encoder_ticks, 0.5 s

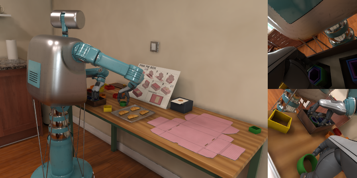R joints 65 56 -81 97 108 -63 -82, 398 -223 23, 0 0 -100, -34 94 0, 29, tips 15 16 124, 15 76 126, 7 43 68. L joints 51 4 -74 95 78 -89 -68, 261 -68 31, -1 1 -100, 87 50 0, 38, tips 15 -9 124, 15 -81 125, 6 -44 73. Torso joints 288. Base. Camera -640 -1313 562, 70 66 -28, 70 -72 4
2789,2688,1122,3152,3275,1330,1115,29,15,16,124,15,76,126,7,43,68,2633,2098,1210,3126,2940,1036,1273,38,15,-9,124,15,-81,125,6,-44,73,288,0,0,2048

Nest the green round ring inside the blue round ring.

2789,2687,1122,3151,3275,1330,1114,14,16,31,122,16,62,124,7,43,64,2651,2098,1226,3152,2959,1015,1301,40,16,-9,124,16,-85,125,6,-44,74,288,0,0,2048
